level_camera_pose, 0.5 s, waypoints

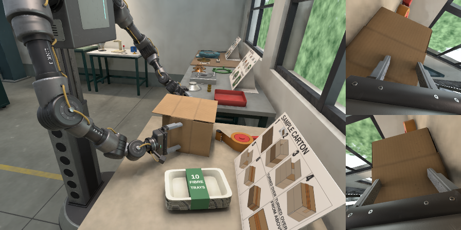R 33 484 750, 83 2 55, -3 100 1, 110. L 104 448 1039, 46 16 -87, 23 -97 -6, 61. Base. Camera 589, 1 45 89, 100 -2 0
R508621437583502555497600501110 L526612510546516413523403494061 B500500500

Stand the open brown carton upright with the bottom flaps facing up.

R510608435569523569465594503110 L519600506550536421554416496061
